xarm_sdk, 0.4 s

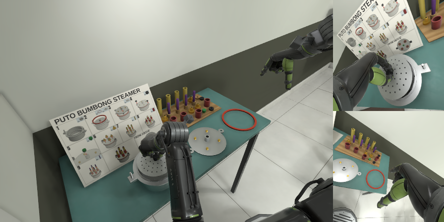R 425 38 1148, 0 0 -100, 100 0 0, 72, tips 15 -12 123, 16 105 124, 6 44 75, -10 40 67, -21 39 59. L 420 527 941, 0 0 -100, -86 -51 0, 6, tips 15 -37 124, 24 -53 124, 6 -62 125, -10 -43 55, -22 -42 51. Base. Camera 22 597 1470, 75 -23 -62, -34 -94 -6
right.set_servo_cartesian([425.2, 38.1, 1148.4, -179.9, 0.1, 90.0])
right.set_gripper_position(637)
right.move_thumb(15.1, -12.3, 123.0)
right.move_index(15.5, 105.5, 123.8)
right.move_middle(5.9, 43.9, 74.7)
right.move_ring(-10.1, 39.8, 66.9)
right.move_little(-21.1, 38.7, 59.4)
left.set_servo_cartesian([419.6, 527.0, 941.4, 179.9, 0.3, -59.5])
left.set_gripper_position(50)
left.move_thumb(15.4, -36.7, 123.6)
left.move_index(23.5, -52.5, 124.1)
left.move_middle(5.9, -62.3, 125.2)
left.move_ring(-9.8, -42.7, 55.5)
left.move_little(-21.9, -41.9, 50.6)
base.move(0.0, 0.0, 0.0)

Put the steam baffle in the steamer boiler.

right.set_servo_cartesian([425.0, 38.2, 1148.5, -179.9, 0.0, 90.0])
right.set_gripper_position(636)
right.move_thumb(14.9, -11.9, 123.1)
right.move_index(15.4, 105.6, 124.0)
right.move_middle(5.9, 43.5, 75.0)
right.move_ring(-10.2, 39.7, 66.9)
right.move_little(-20.7, 38.7, 59.4)
left.set_servo_cartesian([420.1, 526.9, 935.7, 179.9, 0.3, -59.5])
left.set_gripper_position(0)
left.move_thumb(15.7, -50.9, 118.7)
left.move_index(22.4, -48.9, 122.8)
left.move_middle(5.7, -50.4, 119.5)
left.move_ring(-10.0, -42.5, 55.6)
left.move_little(-21.3, -41.2, 51.2)
